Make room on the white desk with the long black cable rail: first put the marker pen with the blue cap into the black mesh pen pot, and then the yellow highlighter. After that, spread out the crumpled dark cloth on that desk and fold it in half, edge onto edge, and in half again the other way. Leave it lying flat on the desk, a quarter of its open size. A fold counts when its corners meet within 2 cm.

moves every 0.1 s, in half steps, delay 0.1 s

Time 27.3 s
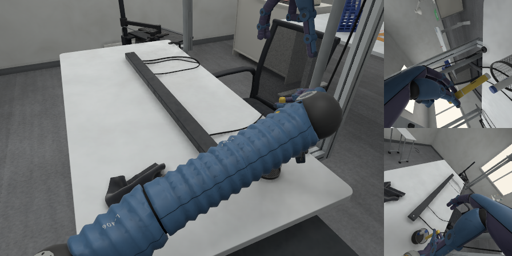C535 R549539381500600500457500590116t515473639i524611642m506611642r492531571e663551350 L563590399468541585407504463014t515476644i524448643m506447642r491464558e456595284

L500574492506500500500e502560484
L502576490e503558486
L502566490504500502500e506552486
L502558493e507550487
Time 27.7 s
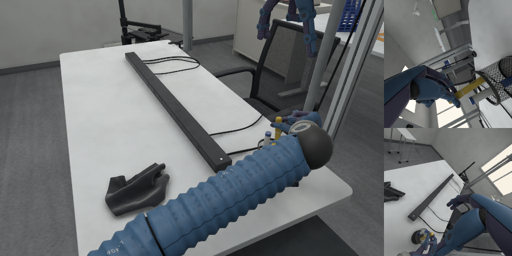C535 R549539381500600500457500590116t515473639i524611642m506611642r492531571e663551350 L563606398467538586407505463014t515476644i524448643m506447642r491464558e456607281

L500540494503500500500e507536490
L500530494e504526493
L500516494t500494500i499504498m500503498
L499506496t499500500i500501500m500501500
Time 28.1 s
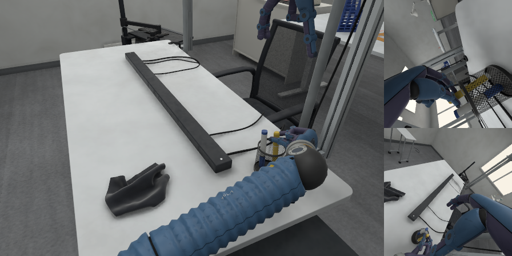C535 R549539381500600500457500590116t515473639i524611642m506611642r492531571e663551349 L564615397467537587407505463014t515476644i524448643m506447642r491464558e457612279

Lt500501500i500499500m500499500
L499496499
Lt500501500i500499500m500499500
Lt500501500i500499500m500499500
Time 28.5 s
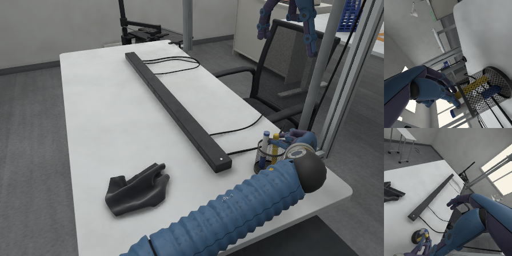C535 R549539381500600500457500590116t515473639i524611642m506611642r492531571e663551349 L563615397467537587407505463017t515478644i524447643m506446642r491464558e457613279

L500496497t500505500i500495500m500495500r500500501
Lt500508500i500489500m500489500r500502506
Lt500510500i500486500m500487500r500502506
Lt500506500r500502507
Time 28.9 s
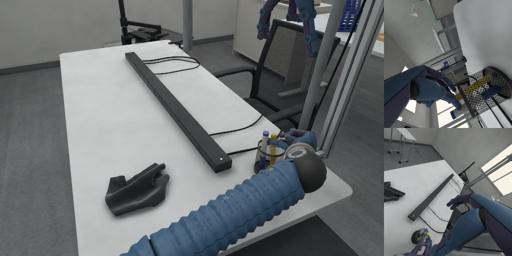C535 R549539381500600500457500590116t515473639i524611642m506611642r492531571e663551350 L564616397467537587407505463032t515485644i524438643m506437642r491466562e457613279

Lt500502500r500502506
Lt500499500r500502505
hold
L500490494
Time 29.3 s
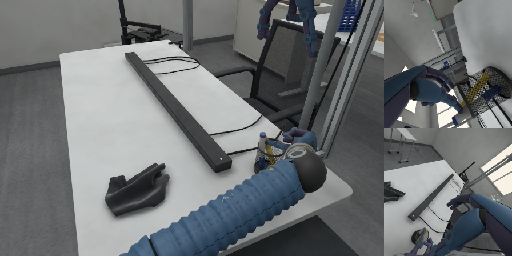C535 R549539381500600500457500590116t515473639i524611642m506611642r492531571e663551350 L564616397467537587407505463042t515488644i524431643m506431642r491469569e457613279

L502482490t500499500r500500501
L500466486500498500500t500498500i499500499
R497498497 L498454480499498499500t500501500i499501500m500501500
R490504498t500504501i500496500m500496500 L485446478496496496500t500501500i500501500
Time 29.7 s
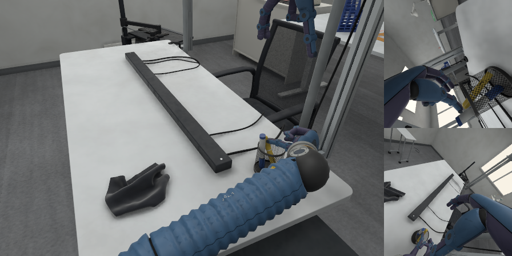C535 R549539381500600500457500590116t515473639i524611642m506611642r492531571e663551350 L564611395467537587408505462041t515487644i524431642m506431642r491469571e456610280

R484512501t500507502i500493500m500493500 L464448476492492491500t500496500i500503499m500502499r500500499
R476520504500498500500t500509502i500491500m500490500 L435456481488488487500t500499500i500501500m500501500r500499500e465478486
R469526505t500510502i500490500m500490500 L411468488483484483500t500499500i500501500m500501500r500499500e454482478
R464532506500498500500t500509503i500490500m500490500 L397476493481482482500i500499500m500499500r500500501
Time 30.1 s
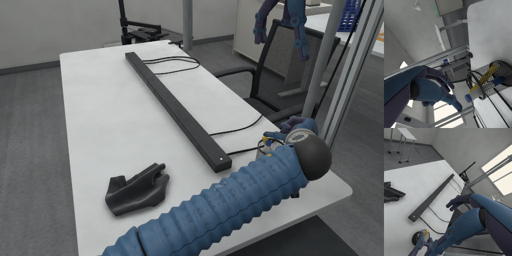C535 R545543382500600500456500590106t515481641i524601642m506602642r492531571e660553351 L554603391464546581411509456038t515486644i524433642m506433642r491468570e448605277

R464536506500496500500t500510501i500490500m500490500 L390480494479482481500r500501500
R466534508t500511500i500490500m500490500 L388480496479480478500
R464532506500498500500t500510498i500490500m500489500 L386482495479480478500
R464534506500498500500i500490500m500489500 L386482495479480481500
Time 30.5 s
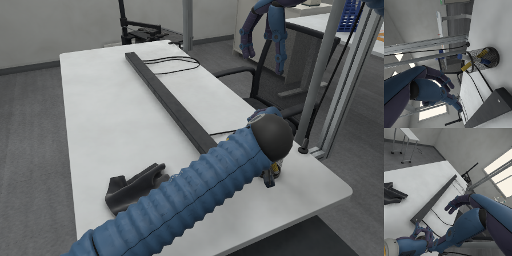C535 R538551384500600499455501589078t515495643i524588642m506588642r492531571e656556352 L531600390462563568419514443039t515486644i524432642m506432642r491469570e437604269

R462538506i500490500m500490500 L387484497479480481500e456484468
R459542509500496500500t500506499i500489500m500490500 L393488497479480481500
R450548511t500506501i500489500m500490500 L397496496481482482500
R440558513500496500500t500507501i500495500m500495500 L404508495482484484500
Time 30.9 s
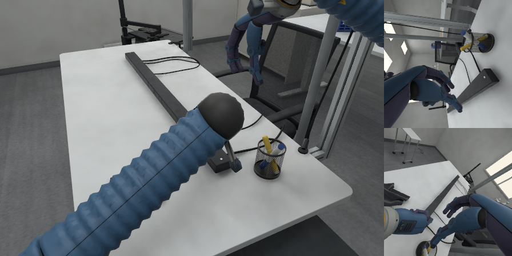C535 R529560386501600499453501588057t515501643i524574642m506574642r492531571e650561353 L508599389463577553430515430039t515486644i524432642m506432642r491469570e428601262

R433568514500496500500t500509501i500496500m500496500 L410516495483484483500
R427574516500494500500t500510501 L414522496485486484500
R424576519500494500500t500507501i499494499m500495499r500500498 L417524496486486485500
R424578519500494500500t499500500i500499500m500499500r500500499 L417526496485486487500e479504475
